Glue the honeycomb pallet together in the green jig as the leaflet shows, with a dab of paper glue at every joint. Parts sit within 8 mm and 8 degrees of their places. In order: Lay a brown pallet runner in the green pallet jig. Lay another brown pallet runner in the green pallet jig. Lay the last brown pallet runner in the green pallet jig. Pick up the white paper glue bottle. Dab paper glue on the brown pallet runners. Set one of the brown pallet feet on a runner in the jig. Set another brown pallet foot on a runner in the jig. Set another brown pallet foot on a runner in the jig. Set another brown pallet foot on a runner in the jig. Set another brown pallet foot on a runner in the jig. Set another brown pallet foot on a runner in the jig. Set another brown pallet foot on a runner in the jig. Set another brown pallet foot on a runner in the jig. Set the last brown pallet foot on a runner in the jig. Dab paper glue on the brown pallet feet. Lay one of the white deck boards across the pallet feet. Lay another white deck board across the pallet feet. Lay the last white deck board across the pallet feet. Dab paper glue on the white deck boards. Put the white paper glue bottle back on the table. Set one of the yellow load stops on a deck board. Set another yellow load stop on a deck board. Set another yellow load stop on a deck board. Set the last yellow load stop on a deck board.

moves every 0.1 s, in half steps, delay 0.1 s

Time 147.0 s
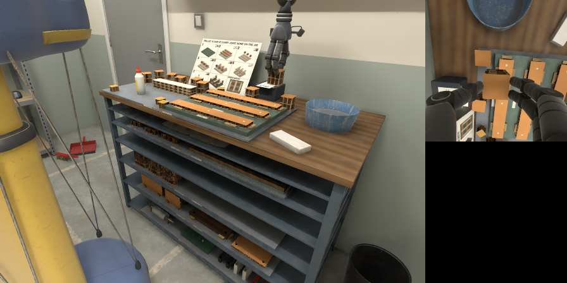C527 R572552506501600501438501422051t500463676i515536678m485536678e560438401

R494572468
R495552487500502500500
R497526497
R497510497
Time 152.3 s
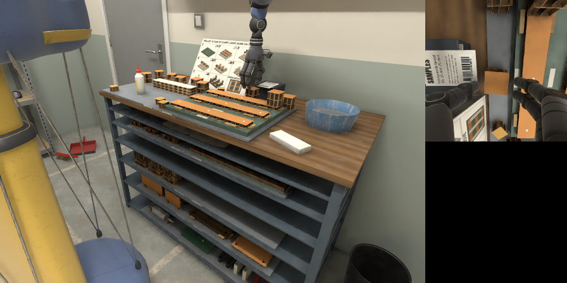C527 R553576544501600501431501427068t500455675i515545678m485545678e557439446

R497544493t500509502i500489500m500489500
Rt500507502i500494500m500494500
Rt500519499i500487498m500487498
R496540491t500530493i500479495m500479494
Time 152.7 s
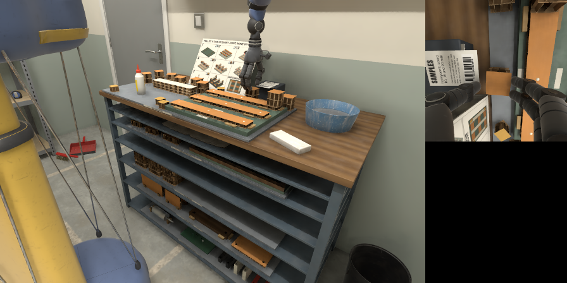C527 R553577544505600505431507428057t500459674i515538678m485538678e557440445

Rt500525495m500480495
Rt500516498i500483497m500483497
Rt500509500i500489499m500488499
Rt500503502i500493500m500493500
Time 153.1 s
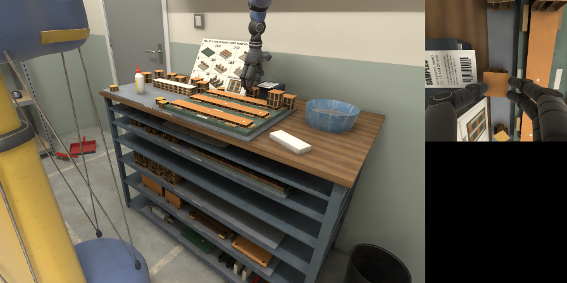C527 R553578544502600503431503428037t500474672i515533676m485533676e557441446

Rt500498503i500496500m500496500
Rt500496503i500498500m500497500
Rt500495503i500499500m500498500
Rt500494503m500499500
R497526493t500494504i500499501
R497504493493498505500t500496503i500498500m500497500
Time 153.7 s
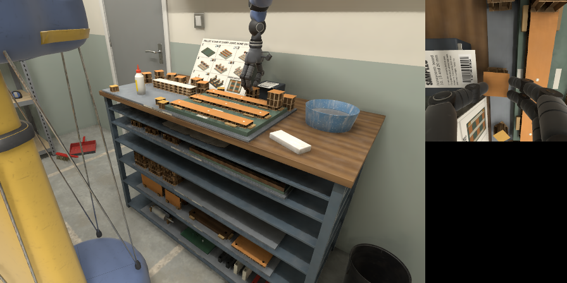C527 R553578544502600502431503428039t500473672i515534677m485534677e557441447

R497482493t500497503i500497500
R497466493t500494502i500501500m500501500
R495454493t500488502i500508501m500509501
R491460495t500484502i500513501m500513501e498484501
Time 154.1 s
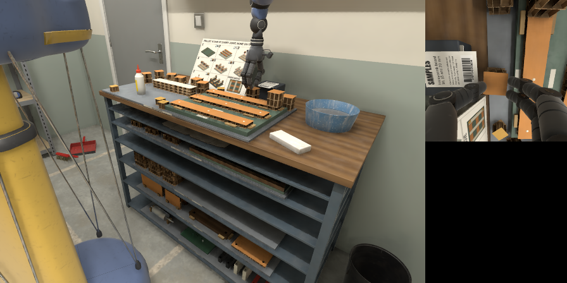C527 R554574544500600500431500427043t500468675i515533677m485533677e557440446

R494476496m500511501e497488510
Rm500507500
hold
hold
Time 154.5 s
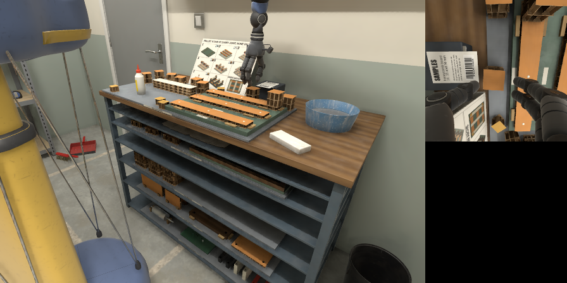C527 R553570543500600499431499427069t500454677i515545678m485545678e557437445

hold
R499508498
R500522500
R501540502
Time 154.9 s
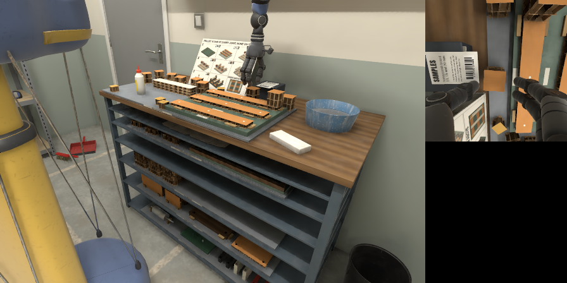C527 R553572543499600499431499427070t500453677i515545678m485546678e557437446

R501546502
R499542498
R498550494t500496501
R497550493t500495502
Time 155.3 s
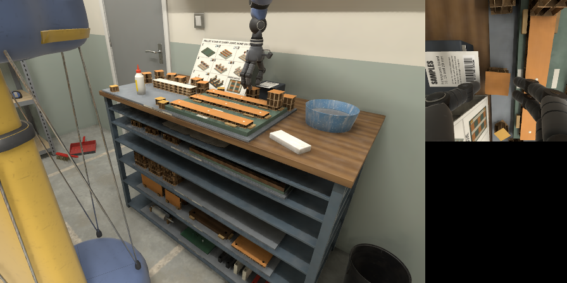C527 R554576545503600502431504428067t500456674i515545678m485546678e557439447

R497550493t500501503i500496500m500496500
Rt500507503i500489500m500488500
Rt500505502i500494499m500494499
Rt500517499i500486497m500486497
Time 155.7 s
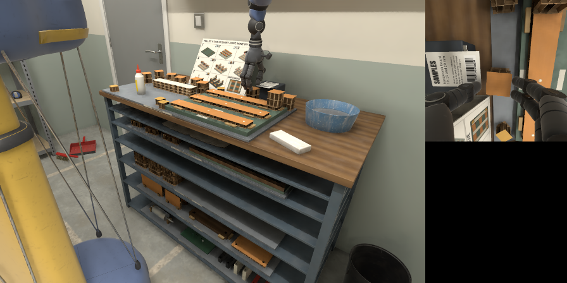C527 R555577545505600506431508428058t500459674i515539678m485539678e557440445

Rt500529494i500478494m500479494
Rt500530493i500477494m500477494
Rt500521496i500481496m500482496
Rt500482510i500510504m500510504
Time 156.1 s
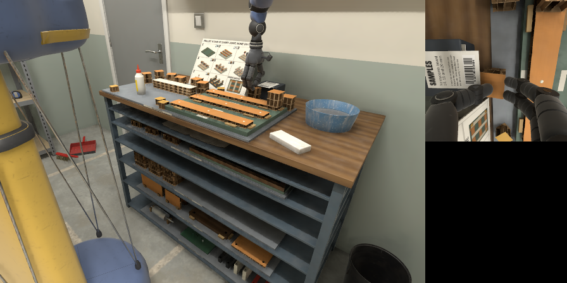C527 R555579545504600504431505428021t500482667i515525675m485525674e557441447

R494530490492500507500t500477512i500510504m500511504
R494532491t500472513i500510503m500510503
Rt500466513i500504501m500504501
Rt500461513i500499499m500499499
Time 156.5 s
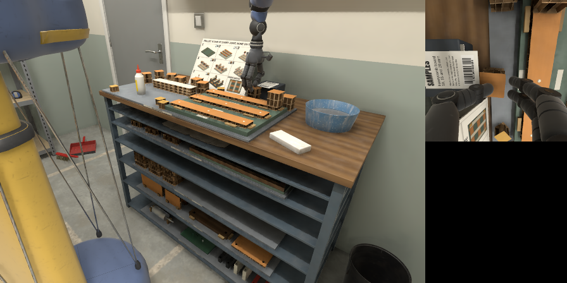C527 R554578545502600502431503428032t500482668i515536679m485536679e557441448

Rt500462511
Rt500468508
R500540494m500499500
R502526495t500470506
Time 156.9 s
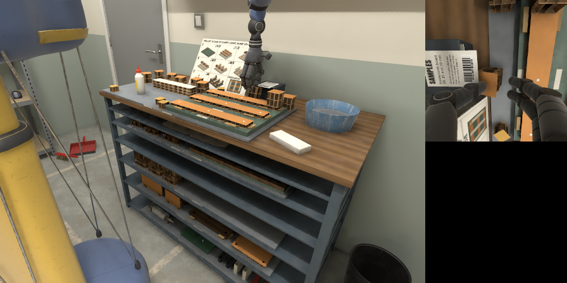C527 R553577544504600503431505428044t500468675i515534678m485535678e557440447

R503508497t500467504i500503500m500503500
R508480499490506508500t500459500i500511500m500511500
R509454501492518507500t500458499e500480506
R509456505495550504500t500460497e499488507
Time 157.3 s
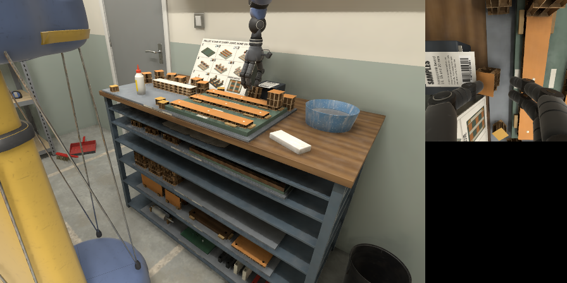C527 R554574543501600501430502429065t500453679i515540678m485540678e557440445

R498476501496580501500t500501498e499502507
R493490499496594501500t500522500e499514509
R494494500498596501500t500525500e499514509
R498498501498598501500t500516500
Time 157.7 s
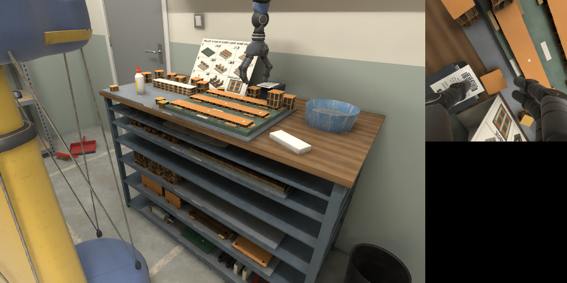C527 R555570545500600499403499477081t500442677i515545678m485545678e557439445

R501500502497598499500
R501500502497594499500
R499500503497588499500e497514510
R498498501500570500500
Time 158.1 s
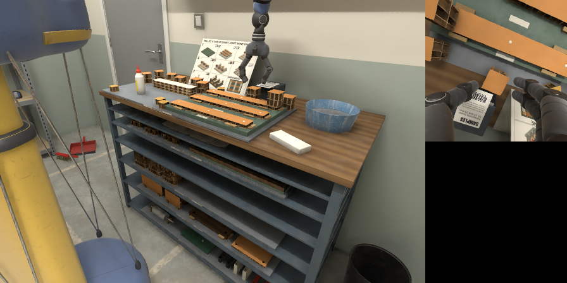C527 R555571545499600499411500545070t500452677i515545678m485545678e557442445

R498496501500546500500
R497500497500522500500
R496502500
R497502499500500500500
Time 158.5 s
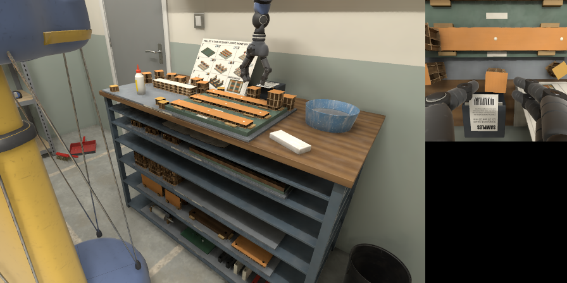C527 R555571545499600499427500569070t500453677i515545678m485545678e557443445

hold
hold
hold
R498518501501502497500
R501540502503504497500
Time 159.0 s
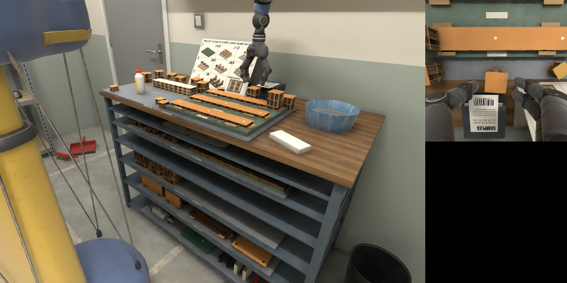C527 R555572545499600499427500569070t500453677i515545678m485545678e557444445

R500550500
R500544500e495516515
R497524499
hold
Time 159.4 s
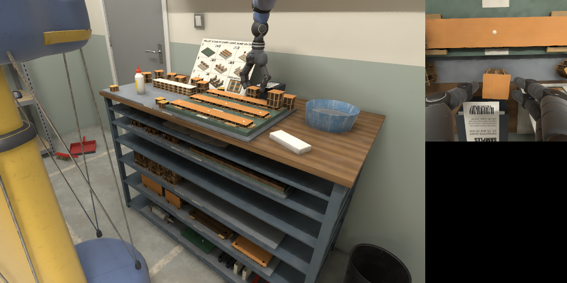C527 R556581546500600500428500570070t500453677i515545678m485545678e556447448

hold
R499496496t500504500i500496500m500496500
Rt500512500i500489500m500489500
Rt500508498i500494499m500494499
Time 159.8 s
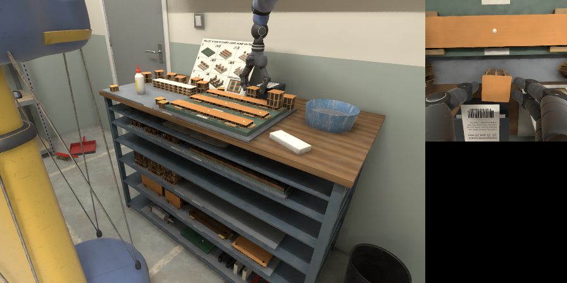C527 R556582546500600500428500570069t500453677i515545678m485545678e556447448

R496498500t500502500i500498500m500498500
Rt500502500i500498500m500499500
Rt500515497i500489498m500489498
Rt500527492i500479495m500479495
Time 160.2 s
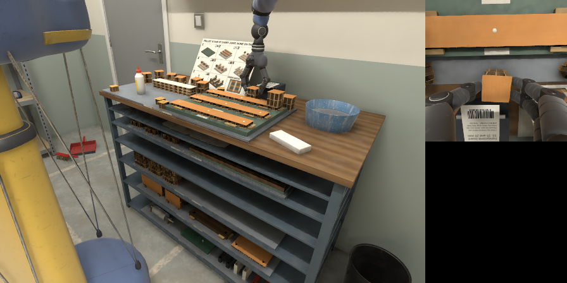C527 R556582546500600500428500570056t500460676i515539678m485539678e556447448

Rt500532489i500475493m500475493
Rt500527491i500478494m500478494
Rt500525492i500479495m500479495
Rt500523494i500481496m500481496
Rt500521494i500482496m500482496
Rt500520494i500483496m500483496
R497494499t500519495i500484497m500485497
R497478497t500518495i500485497
R498458494
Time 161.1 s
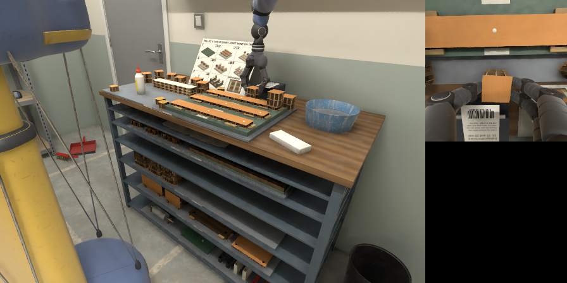C527 R556582546500600500428500570050t500464676i515536678m485536678e556447448

R497428482
R495406465500498500500
R493408434t500517496m500486497
R491424407498496501500e512474405
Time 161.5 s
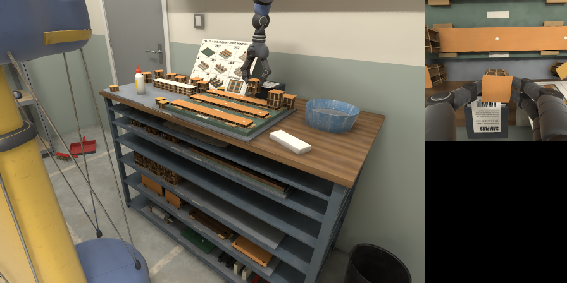C527 R556569542500600500428500570050t500464676i515536678m485536678e558443440

R492448387498496501500
R489462382498496501500
R490476377498496501500
R489480375498496501500
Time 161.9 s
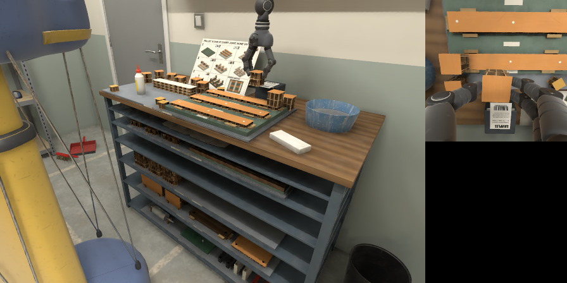C527 R554557521501600501426500568050t500463676i515536678m485536678e561439417

R490482377498496501500
R489484375498496501500
R489496375498496501500
R491510379498496501500
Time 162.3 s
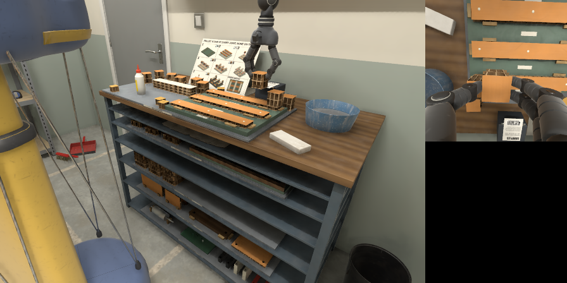C527 R553554496501600501424500565050t500463676i515536678m485536678e559441391

R492538404499496503500e476510417
R493564429e482512449
R495564465498498501500
R497546488
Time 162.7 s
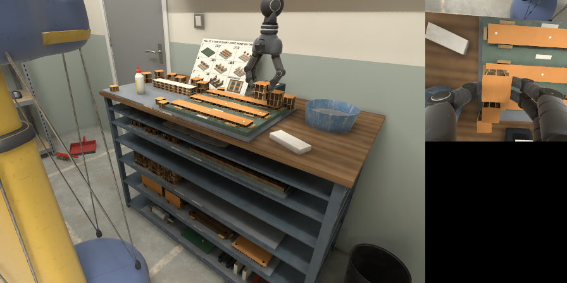C527 R552562475500600500423500563050t500463676i515536678m485536678e554443373

R496524500
R497508497t500516496i500486497m500487497
hold
hold
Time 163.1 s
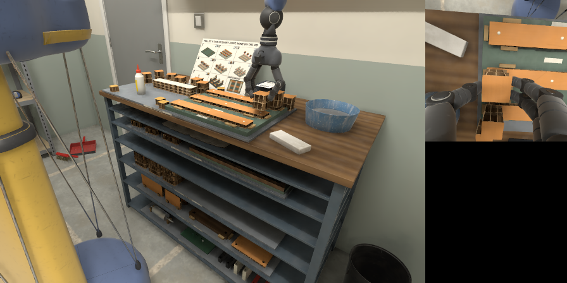C527 R552569474500600499422500563050t500463676i515536678m485536678e554443374

R497496499
hold
hold
hold
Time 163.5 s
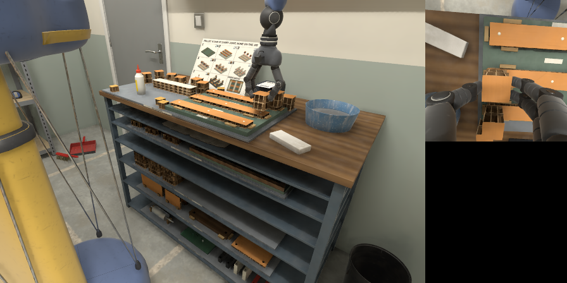C527 R552569474500600500422500563051t500463676i515536678m485536678e554443374

R497498499
R496498500
hold
hold
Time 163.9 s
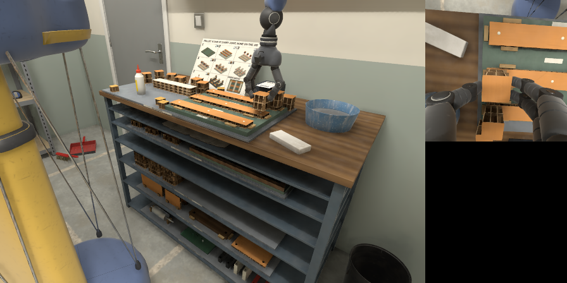C527 R552569474500600500422500563051t500463676i515536678m485536678e554443374

hold
R497510499502500499500
R496522501
R496522501
R496514501
